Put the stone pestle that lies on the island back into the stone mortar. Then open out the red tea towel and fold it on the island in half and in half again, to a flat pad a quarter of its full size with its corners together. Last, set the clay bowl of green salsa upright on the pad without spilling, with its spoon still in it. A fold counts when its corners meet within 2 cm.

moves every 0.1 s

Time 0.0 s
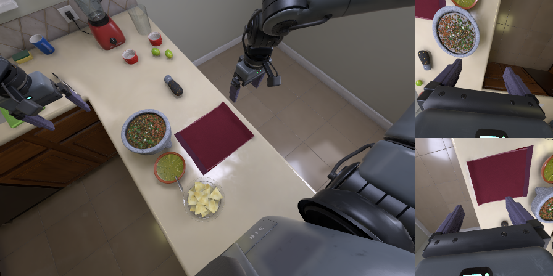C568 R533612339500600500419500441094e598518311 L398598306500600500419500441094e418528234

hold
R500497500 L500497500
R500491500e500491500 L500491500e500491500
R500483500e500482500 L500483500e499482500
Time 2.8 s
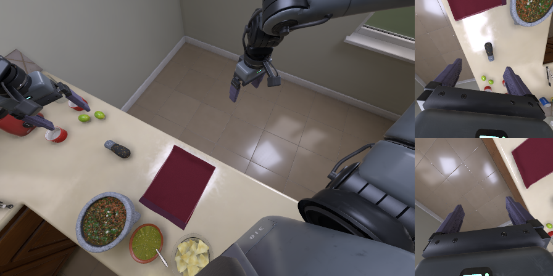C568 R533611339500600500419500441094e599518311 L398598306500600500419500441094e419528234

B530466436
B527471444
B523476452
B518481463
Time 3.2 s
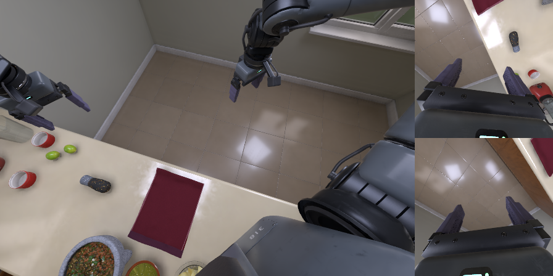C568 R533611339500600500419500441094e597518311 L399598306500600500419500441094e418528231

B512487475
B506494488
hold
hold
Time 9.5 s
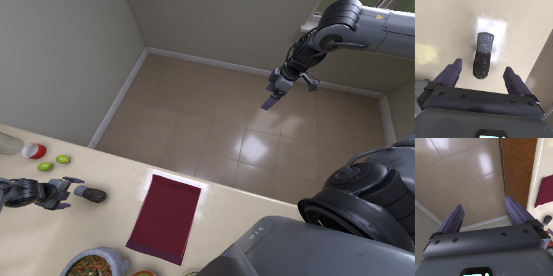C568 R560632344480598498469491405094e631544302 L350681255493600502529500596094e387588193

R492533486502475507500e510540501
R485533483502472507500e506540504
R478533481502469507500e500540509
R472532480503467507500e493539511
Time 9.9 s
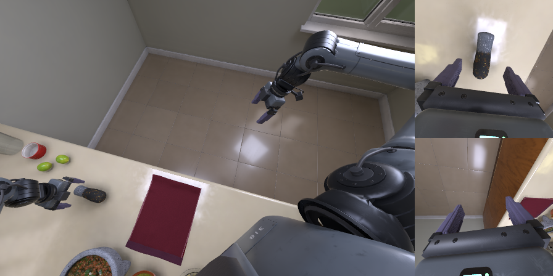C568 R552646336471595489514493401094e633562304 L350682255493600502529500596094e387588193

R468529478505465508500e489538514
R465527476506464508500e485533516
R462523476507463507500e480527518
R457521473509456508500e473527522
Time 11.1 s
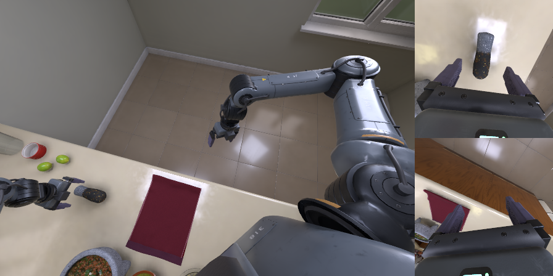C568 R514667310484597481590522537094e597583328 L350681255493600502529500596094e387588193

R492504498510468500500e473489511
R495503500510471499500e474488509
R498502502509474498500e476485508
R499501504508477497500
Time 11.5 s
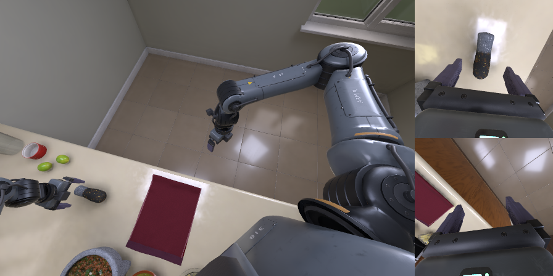C568 R512668311493599490565512575094e586577332 L350682255493600502529500596094e387588193

R500500506507480497500e481487505
R501500505506483497500e483486504
R501500506505486497500e488490503
R501500504504490498500e492492502
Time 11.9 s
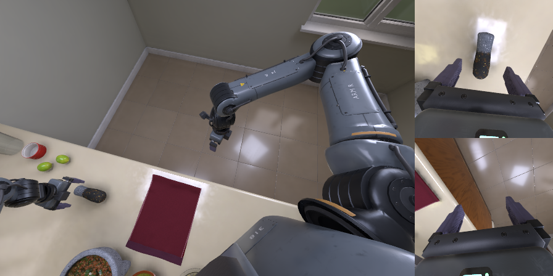C568 R513668313499600498545502589094e579572334 L350681255493600502529500596094e387588193

R501499504503493499500
R500499502501496499500
R500500501
hold
hold
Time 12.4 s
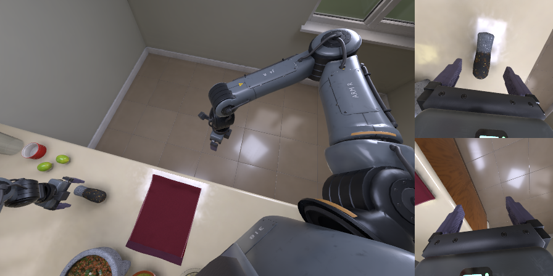C568 R513668314500600500541500591094e577571334 L350681255493600502529500596094e387588193

hold
L499505499500500500495
L499511498500500500486
L500518497500499499500
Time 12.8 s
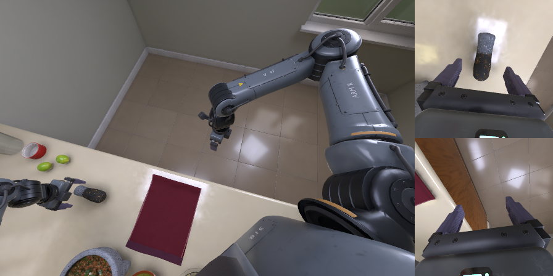C568 R513668314500600500541500591094e577571334 L350685254493600502529500596094e387589193

L499522497500498499484
L498525497
L498525498
L498525499500500500500
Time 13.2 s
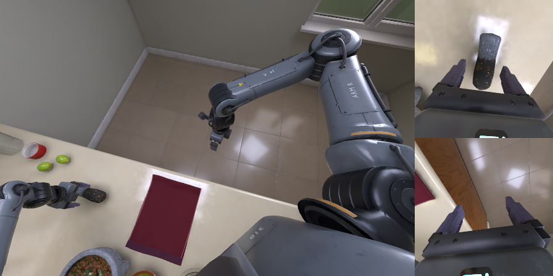C568 R513668314500600500541500591094e577571334 L349696253494600502527500596078e390594196

L499525500
L499525500
L499523500
L499518501500500500500
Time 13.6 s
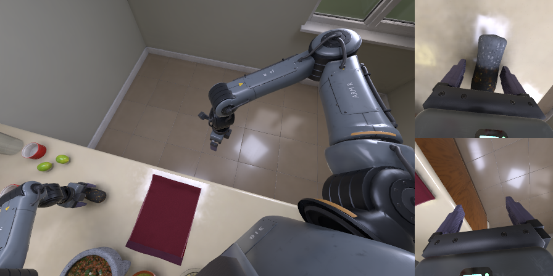C568 R513668314500600500541500591094e577571334 L349706253494600502527500596078e394600203

L499512500
L499505501
hold
L500500500
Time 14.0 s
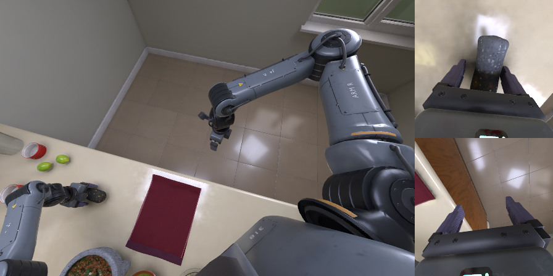C568 R513668314500600500541500591094e577571334 L348709253494600502527500596078e396602206

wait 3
L500500500500500500460
L500500500500500500460
L500500500500500500460
hold
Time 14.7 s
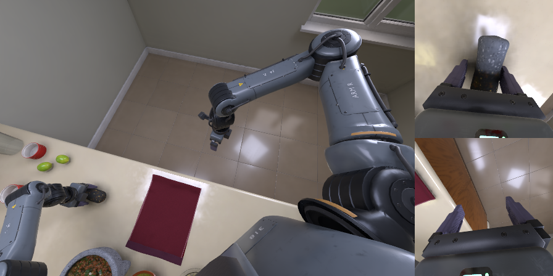C568 R513668314500600500541500591094e577571334 L348709253494600502527500596065e396602206

L500500500500500500460
L500501498500500500490
R499500493501500500496 L500498498499500500490
R497500483 L500493498499500500490
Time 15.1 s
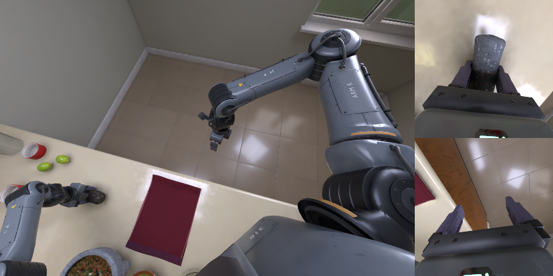C568 R513668313500600500541500591094e576571334 L348708253494600502527500596054e395602205

R493500470500500500489 L499485500
R489500459e468494502 L498476502
R488501451500499500482e458493501 L499468502
R488500450e453499497 L502464501
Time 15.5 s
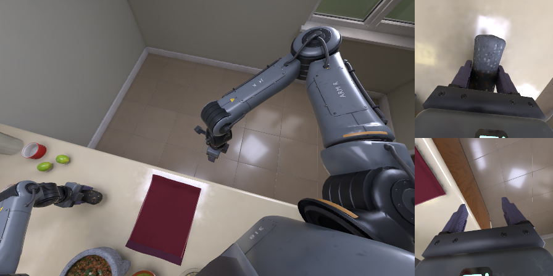C568 R509668296500600501540500591076e563570334 L349700253494600501527500596054e391597200

R488500449500500500492e450502494 L504461502
R488500450e447502490 L505459503
R488500451499500500494e445500484 L506457504
R488500452e444496479 L508456505
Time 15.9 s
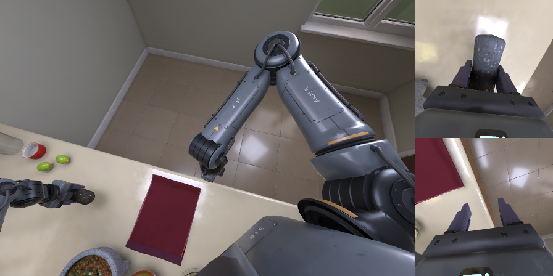C568 R504668276500600501540499591062e540570330 L351685254494600502527500596054e387589193

R491500462500500500500e452492480 L511458506
R495500477e471494486 L514459507e495480495
R498500490 L518462508e495476498
L521464510e496473501
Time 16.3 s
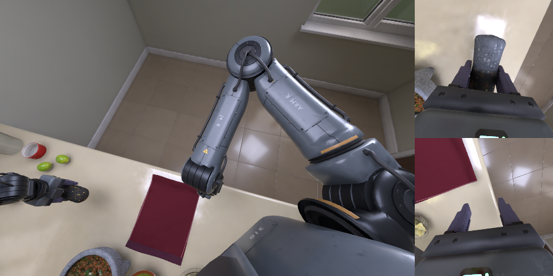C568 R501668262500600501541499591062e525568323 L357665257494600502527500596054e385580190

R499499500500500500497 L520469510e498476501
R499500500500500500497 L517477508e499482502
R499500500 L511486505e500487502
L505493502e500493501
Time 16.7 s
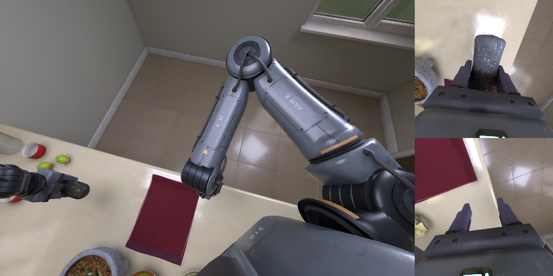C568 R501668262500600501541499591059e525568323 L365656260494600502527500596054e384572190

hold
hold
hold
L499497501
hold
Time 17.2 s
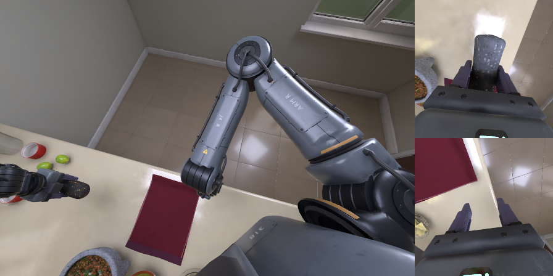C568 R501668262500600501541499591059e525568323 L365655261494600502527500596054e384571191

hold
B500500503
B500498512
B500494524
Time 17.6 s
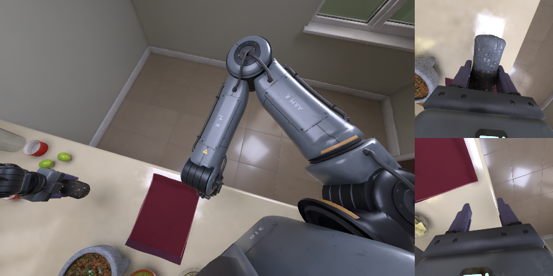C568 R501668262500600501541499591059e526568323 L365655261494600502527500596054e384571192

B500491536
B500488547
B500486556
B501484563
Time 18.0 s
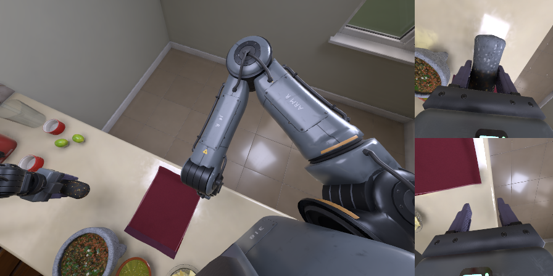C568 R501668262500600501541499591059e527568323 L365655261494600502527500596054e383571194

B501483569
B501482573
B501482575
B501482574
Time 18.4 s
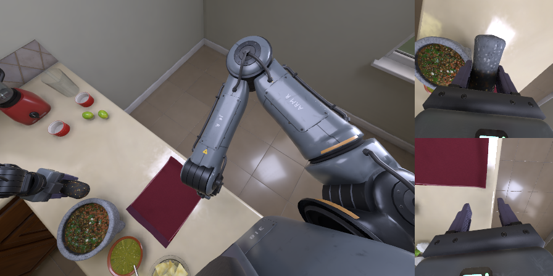C568 R501668262500600501540499591059e525568323 L365655260494600502527500596054e384571190

B501483571
B501484566
B500486559
B500488550
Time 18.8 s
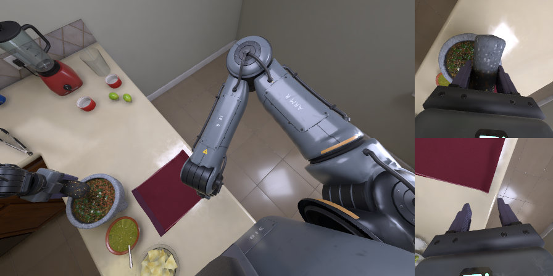C568 R501668262500600501541499591059e527568323 L365655261494600502527500596054e383571193

B500490540
L500497501 B500493530
B500496518
hold
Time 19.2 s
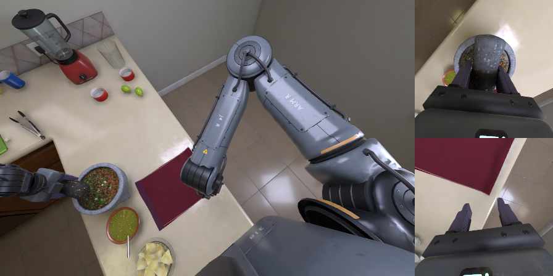C568 R501668262500600501541499591059e525568323 L365655260494600502527500596054e384571191

hold
hold
hold
L499503502501500504500e500499497
